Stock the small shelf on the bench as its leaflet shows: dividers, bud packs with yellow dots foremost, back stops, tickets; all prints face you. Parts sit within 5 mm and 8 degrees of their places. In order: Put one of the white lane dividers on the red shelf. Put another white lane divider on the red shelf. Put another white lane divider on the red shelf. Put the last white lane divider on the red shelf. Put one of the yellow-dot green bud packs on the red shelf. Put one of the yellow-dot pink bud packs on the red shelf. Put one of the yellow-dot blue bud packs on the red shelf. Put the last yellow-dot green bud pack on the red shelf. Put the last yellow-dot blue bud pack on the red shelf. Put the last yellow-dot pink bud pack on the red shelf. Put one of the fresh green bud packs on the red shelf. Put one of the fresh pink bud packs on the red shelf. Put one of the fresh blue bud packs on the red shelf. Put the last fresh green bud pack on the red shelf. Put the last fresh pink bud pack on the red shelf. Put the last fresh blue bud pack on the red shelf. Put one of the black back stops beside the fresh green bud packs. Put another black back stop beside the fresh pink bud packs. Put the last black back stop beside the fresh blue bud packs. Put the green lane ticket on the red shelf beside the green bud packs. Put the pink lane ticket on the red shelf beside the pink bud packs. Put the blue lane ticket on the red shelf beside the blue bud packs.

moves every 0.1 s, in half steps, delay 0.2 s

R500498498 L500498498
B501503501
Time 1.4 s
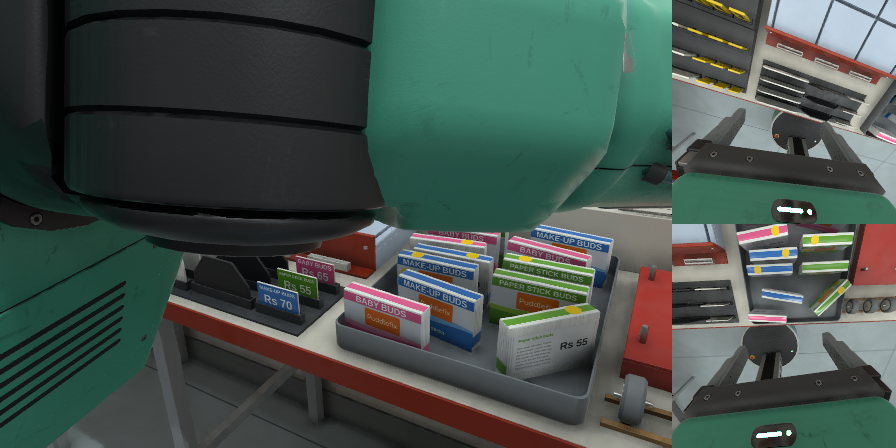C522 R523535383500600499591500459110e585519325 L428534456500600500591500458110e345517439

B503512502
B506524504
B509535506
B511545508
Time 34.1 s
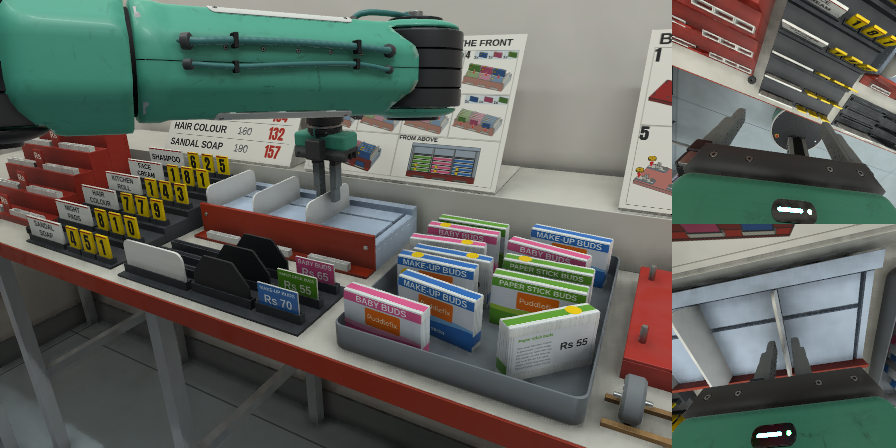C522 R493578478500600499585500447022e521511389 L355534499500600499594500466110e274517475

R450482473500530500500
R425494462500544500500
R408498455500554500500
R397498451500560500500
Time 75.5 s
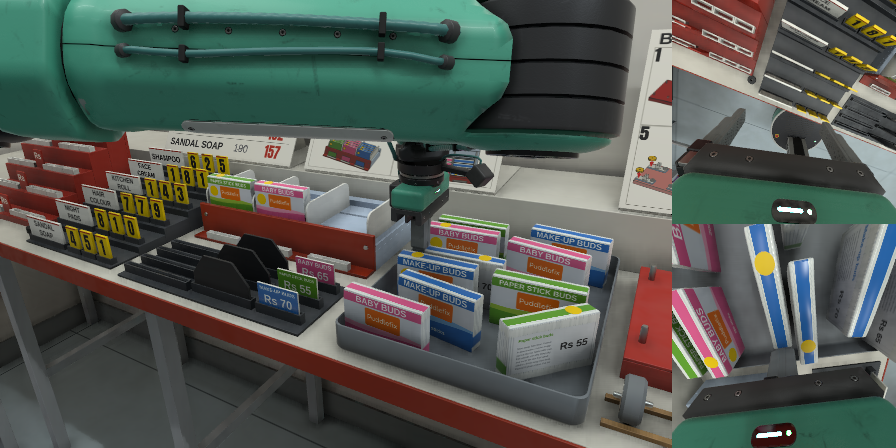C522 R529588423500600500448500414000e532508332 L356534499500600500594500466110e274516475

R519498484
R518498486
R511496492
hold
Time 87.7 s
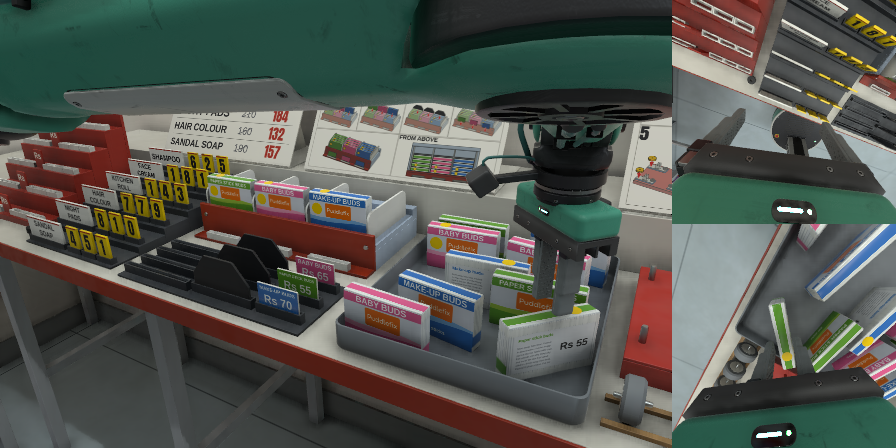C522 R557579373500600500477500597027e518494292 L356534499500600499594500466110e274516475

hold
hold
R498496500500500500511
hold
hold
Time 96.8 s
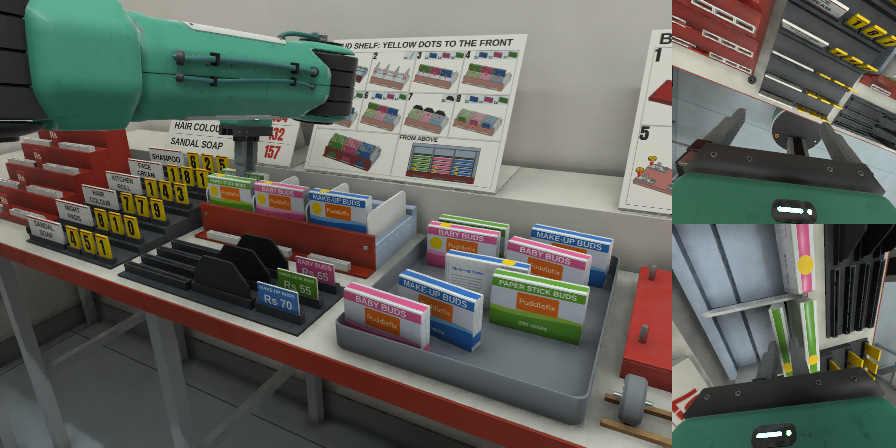C522 R450573498490598483448480417020e493517421 L355534499500600499594500466110e274516474

hold
R502490498
R504476501
R510468498502506500500
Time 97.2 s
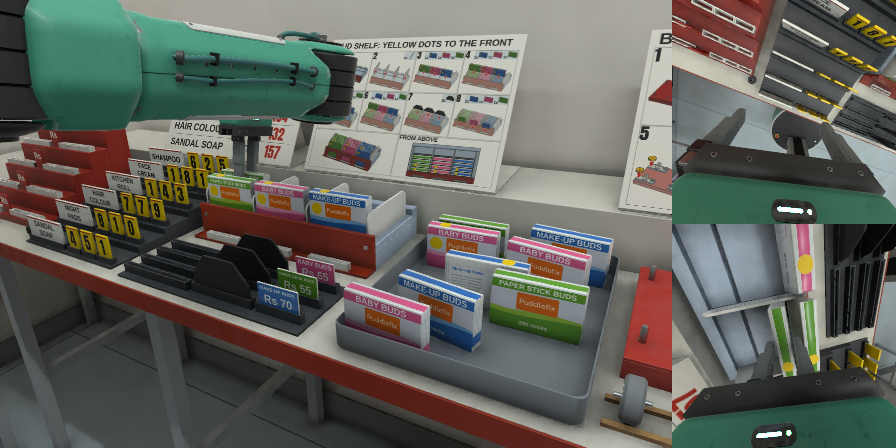C522 R450573498490598483448480417027e493517421 L355534499500600499594500466110e274516474

R516470487502514500500
R533480469502528500500
R554490451502548500500
R573498435502566498500
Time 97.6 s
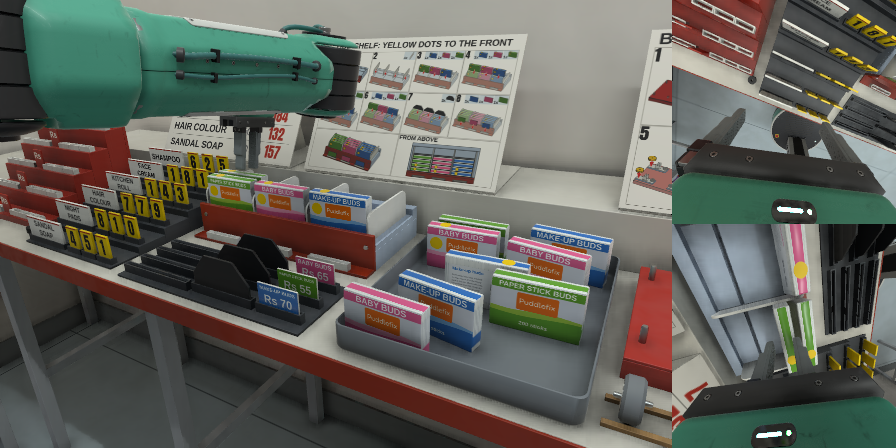C522 R452567497489598485442481421027e497515418 L355534499500600499594500466110e274516474

R580498427502572498500
R583498423502576498500
R583498425501576496500
R583498425501576496500
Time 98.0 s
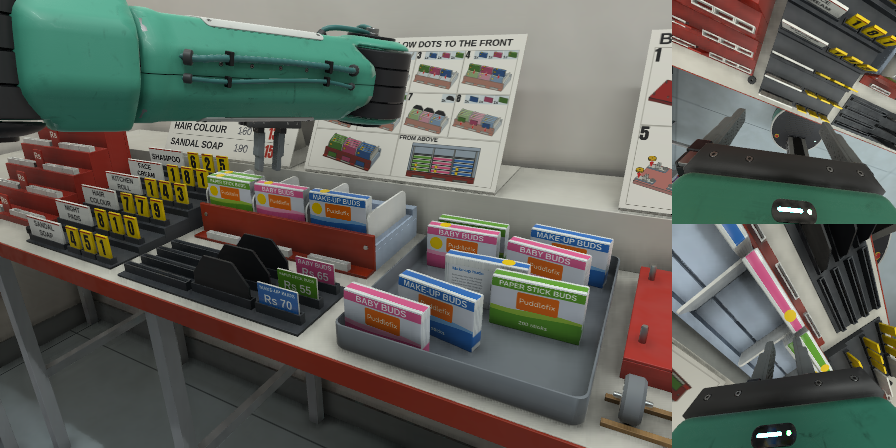C522 R468567484485599493412484456027e514516398 L355534499500600499594500466110e274516474

R583500425499576496500
R583500425499576496500
R583498425497576496500
R583498425497576496500
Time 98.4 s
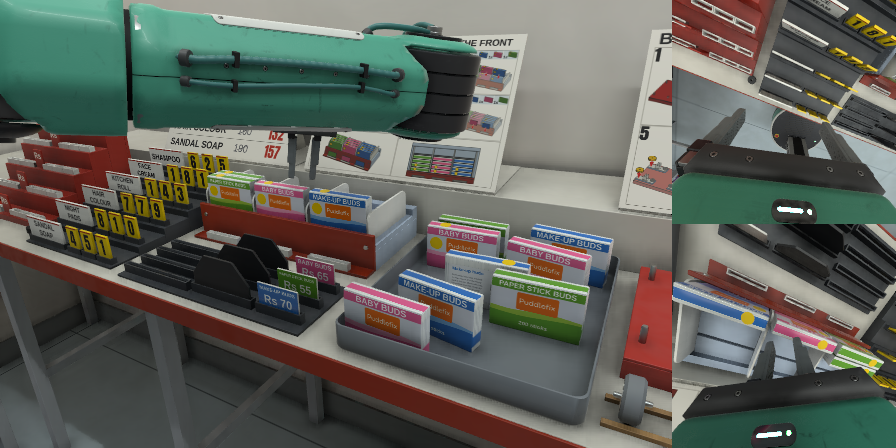C522 R486567468487599502401487510027e526516376 L355534499500600499594500466110e274516474

R585498424497576496500
R585498422495576497500
R584500420495574497500
R583498423495574497500
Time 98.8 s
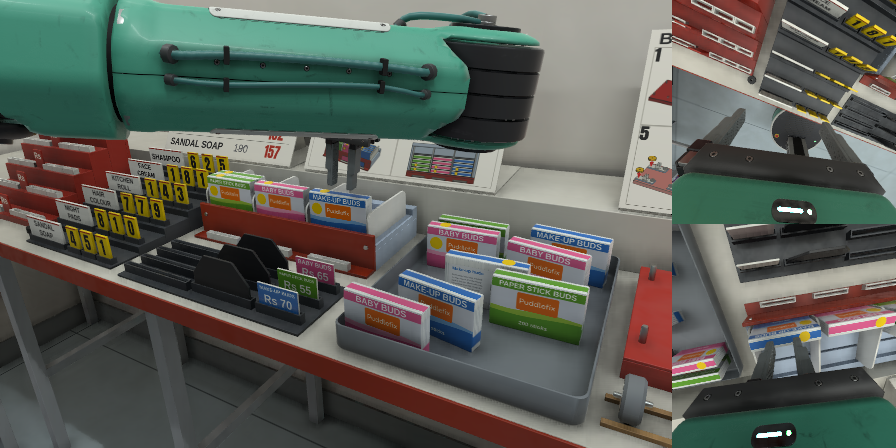C522 R504567452492600506422490562027e531513355 L355534499500600499594500466110e274516474

R583498423495576497500
R583498423496576499500
R583498423494574499500
R582498421494576501500
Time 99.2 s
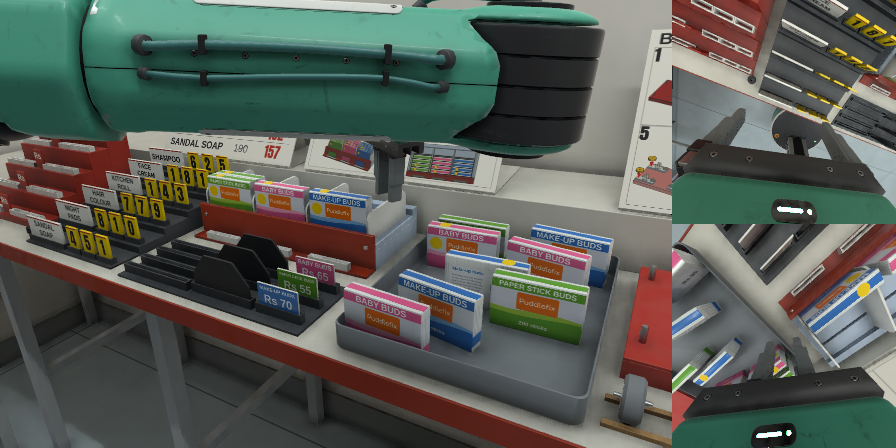C522 R522567436498600506466494594027e532509337 L356534499500600499594500466110e274516474

R578498421494574501500
R575498426496570501500
R565498436496562501500
R550502452496548501500
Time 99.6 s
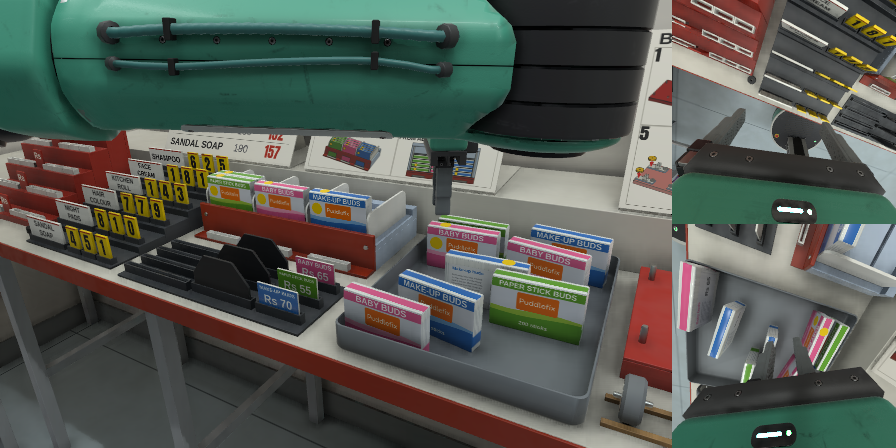C522 R540567420500600502521498598027e530505323 L356534499500600499594500466110e274516475

R532508467498532500500
R517528480498516500500
R504552491498506500500
R500556498
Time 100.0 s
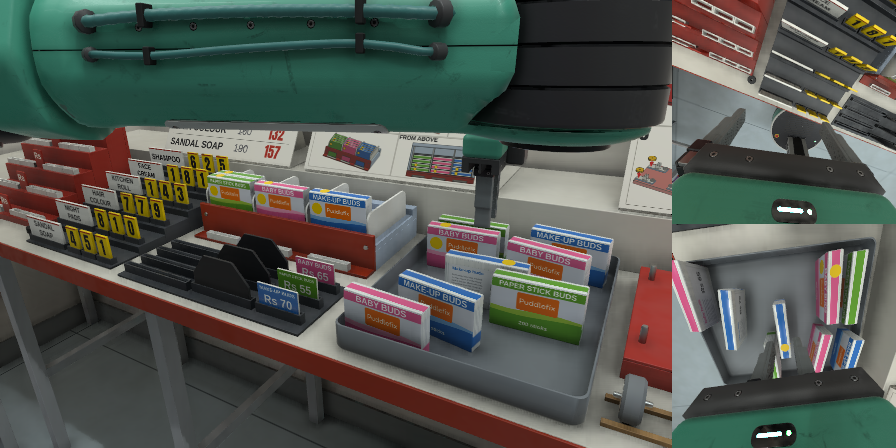C522 R550569411500600501550500586027e530504319 L356534499500600500594500466110e274516475

R498540500
R498520500502500498500
hold
hold
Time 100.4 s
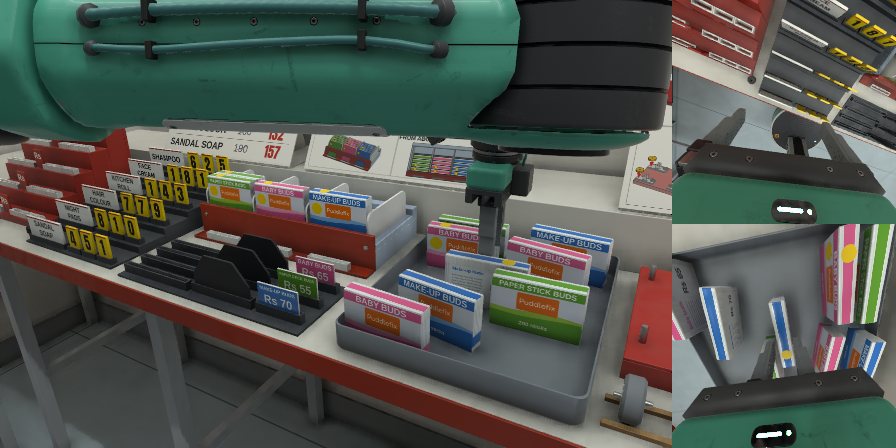C522 R550579410499600500552500586027e530505320 L356534499500600499594500466110e274516475

hold
hold
hold
hold
R494496501
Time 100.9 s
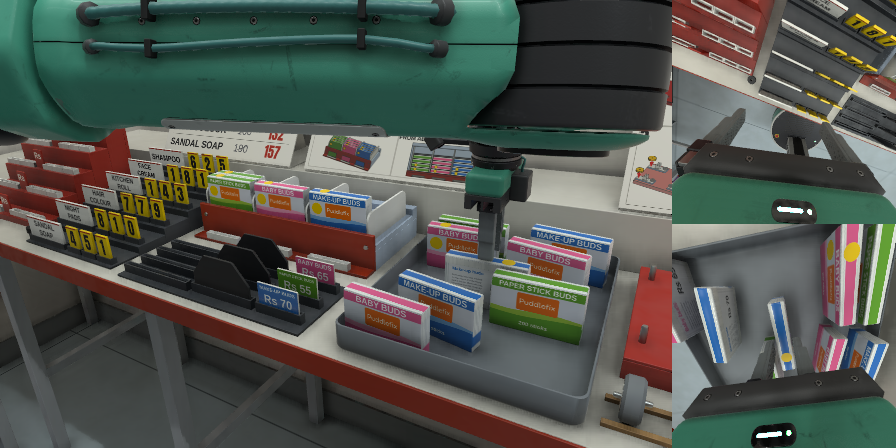C522 R550580410500600500552500586027e530505320 L356534499500600500594500466110e274516475

hold
hold
hold
R498498498500500500511
hold
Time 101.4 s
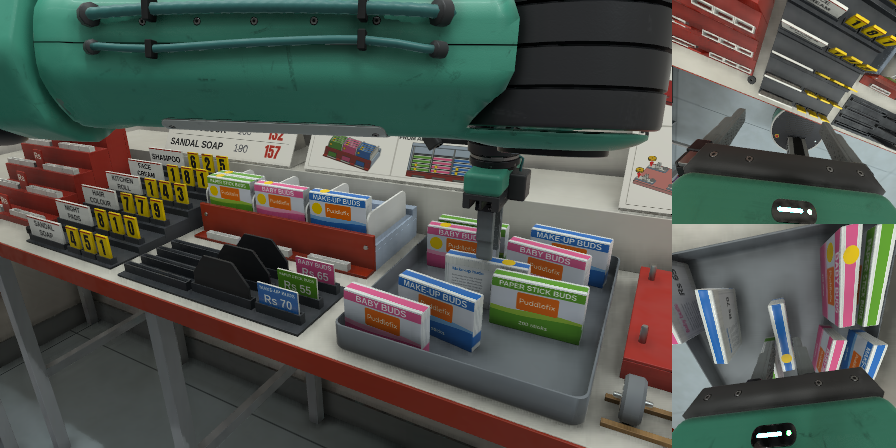C522 R550580410500600500552500586027e530505320 L356534499500600500594500466110e274516475

hold
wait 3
R496502499
R496506501
R496516501498500498500
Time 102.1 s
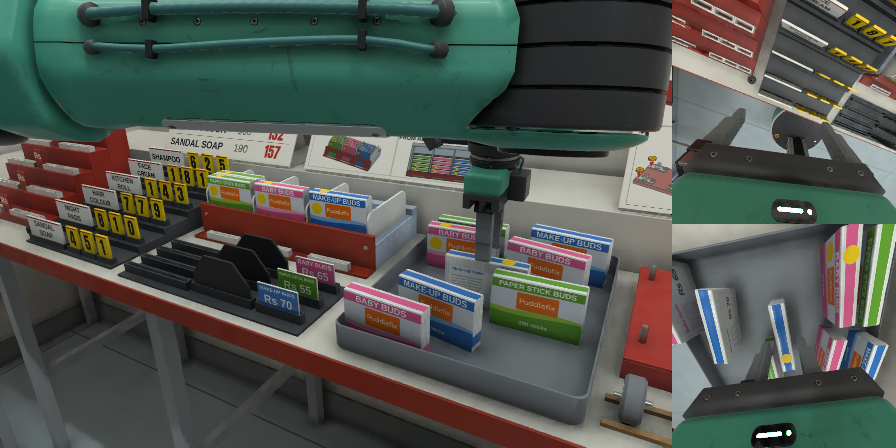C522 R550580410500600500552500586038e530505320 L356534499500600500594500466110e274516475

R498522498
R498522498
R498518498
R498510498
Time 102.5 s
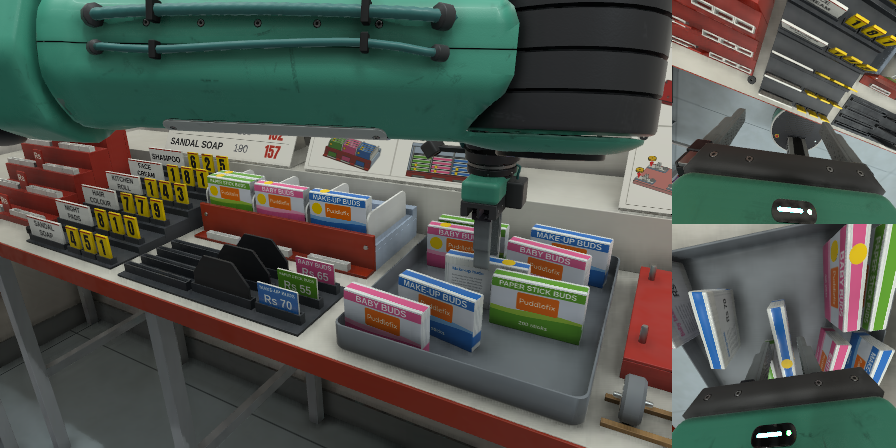C522 R549584410500600499552501586038e530506322 L356534499500600499594500466110e274516475

hold
hold
R498496498502500500477
hold
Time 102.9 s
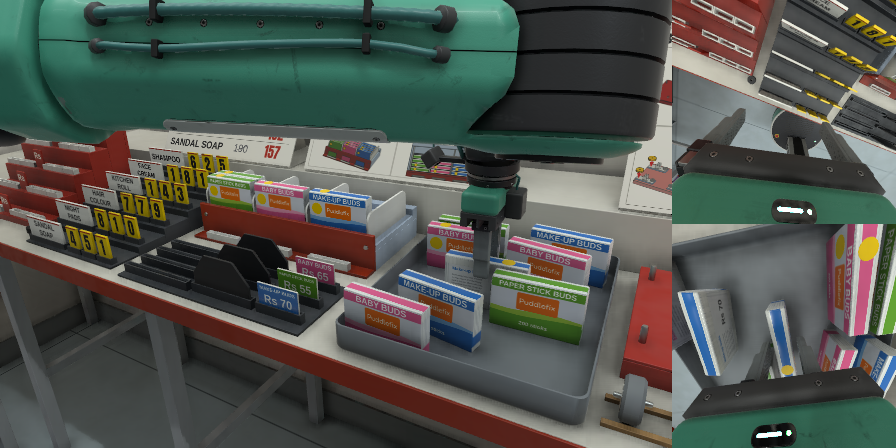C522 R549586410500600499552501586038e530507322 L356534499500600500594500466110e274516475

hold
hold
R498496500
R498482500
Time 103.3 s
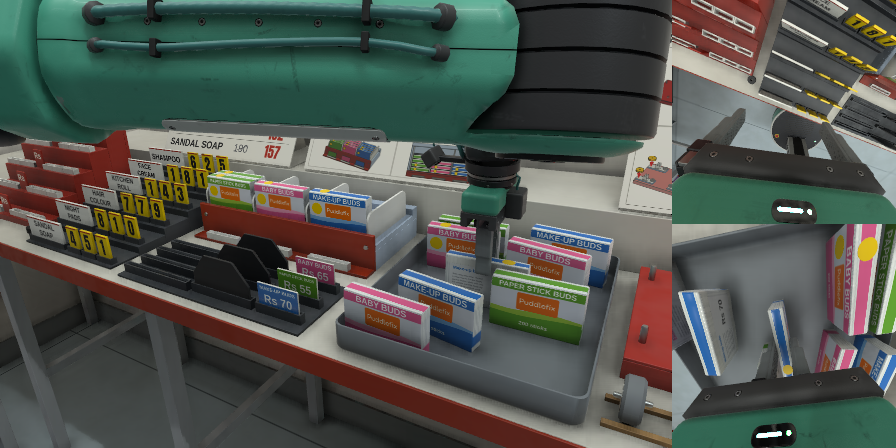C522 R549586410500600500552500586018e530506322 L356534499500600500594500466110e274516475

R498464498500500500496
R498436498
R494412499500496500500
R487398509500482500500
